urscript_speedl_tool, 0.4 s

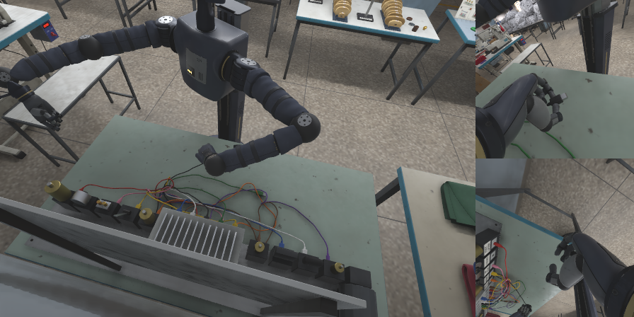R -679 709 619, 84 34 -41, -31 94 15, 10, tips 18 29 107, 18 65 108, 6 43 74, -10 41 66, -22 40 59. L -61 801 551, 13 96 26, 57 14 -81, 5, tips 18 -32 106, 18 -60 108, 7 -46 62, -10 -43 56, -22 -42 50. Base. Camera 862, 4 82 57, 100 -5 0

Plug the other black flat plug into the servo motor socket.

speedl(in_tool([0.000, 0.000, 0.000, 0.00, 0.00, 0.00]), a=5) # right
rq_move(227) # right
set_thumb([0.000, 0.000, 0.000]) # right
set_index([0.000, 0.000, 0.000]) # right
set_middle([0.000, 0.000, 0.000]) # right
set_ring([0.000, 0.000, 0.000]) # right
set_little([0.000, 0.000, 0.000]) # right
speedl(in_tool([0.009, 0.023, -0.003, -0.05, 0.02, 0.06]), a=5) # left
rq_move(255) # left
set_thumb([0.000, 0.000, 0.000]) # left
set_index([0.000, 0.000, 0.000]) # left
set_middle([0.000, 0.000, 0.000]) # left
set_ring([0.000, 0.000, 0.000]) # left
set_little([0.000, 0.000, 0.000]) # left
set_base([0.000, 0.000, 0.000])
